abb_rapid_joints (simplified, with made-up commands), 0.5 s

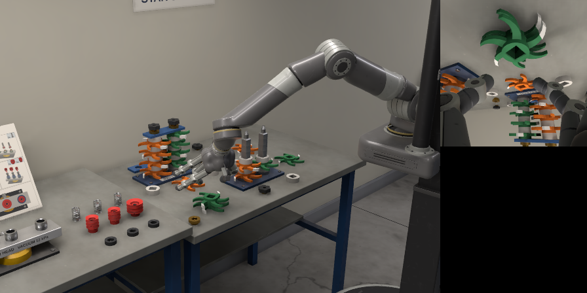R joints -72 57 -19 75 -38 61 0, 519 509 106, 48 -26 -84, 52 86 3, 61, tips 0 -43 175, 30 125 157, 0 41 178, -30 123 158. Torso joints 784. Base. Camera -705 1824 903, 63 -70 -35, -74 -67 1
MoveAbsJ [-72.2,56.6,-19.0,74.8,-38.3,61.2,0.2], v10, fine, tool0;
g_MoveTo 61.1;
Set_thumb [0.0,-43.5,175.5];
Set_index [30.3,124.6,157.1];
Set_middle [0.0,40.9,177.8];
Set_ring [-30.3,123.1,158.5];
Set_torso [783.7];
Set_base [0.0,0.0,0.0];

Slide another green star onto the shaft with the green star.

MoveAbsJ [-72.5,57.9,-18.7,75.0,-38.5,58.3,1.5], v40, fine, tool0;
g_MoveTo 61.8;
Set_thumb [0.0,-44.1,175.5];
Set_index [30.3,125.7,156.6];
Set_middle [0.0,41.2,177.8];
Set_ring [-30.3,125.0,156.6];
Set_base [-0.2,0.0,0.0];
